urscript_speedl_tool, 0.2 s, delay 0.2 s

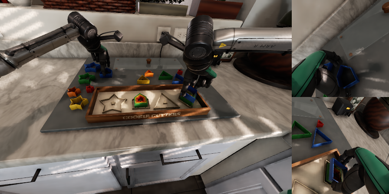R 179 247 321, 0 100 1, 76 0 65, 47, tips 15 15 124, 24 77 125, 6 77 125, -10 40 61, -21 40 55. L -187 267 491, -1 100 1, 12 1 -99, 69, tips 14 -5 124, 24 -89 125, 6 -89 126, -10 -40 59, -22 -40 54. Base. Head -11 31. Camera 316, 4 67 74, 100 -6 0

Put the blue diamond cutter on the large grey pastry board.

speedl(in_tool([0.100, 0.207, -0.016, 0.00, 0.00, 0.00]), a=5) # right
rq_move(168) # right
set_thumb([0.000, 0.000, 0.000]) # right
set_index([0.000, 0.000, 0.000]) # right
set_middle([0.000, 0.000, 0.000]) # right
set_ring([0.000, 0.005, -0.007]) # right
set_little([0.000, 0.001, -0.005]) # right
speedl(in_tool([0.132, 0.187, -0.029, 0.00, 0.00, 0.00]), a=5) # left
rq_move(79) # left
set_thumb([-0.002, -0.010, 0.000]) # left
set_index([0.000, 0.014, 0.000]) # left
set_middle([-0.001, 0.015, 0.000]) # left
set_ring([0.001, 0.001, 0.019]) # left
set_little([0.000, 0.000, 0.000]) # left
set_base([0.000, 0.000, 0.00])
set_head([0.00, 0.00])
